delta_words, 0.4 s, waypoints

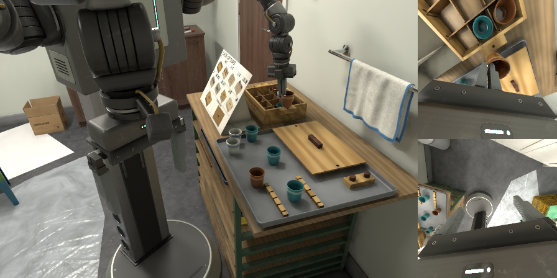R -107 287 347, 0 100 0, -70 0 -72, 110. L 287 551 1238, 8 100 -5, 85 -10 -51, 4. Base. Camera 718, -3 53 85, 100 7 0

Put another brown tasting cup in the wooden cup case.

R near 1 L left 18 down 5 away 138 tipaway 0 close 4 B500500500
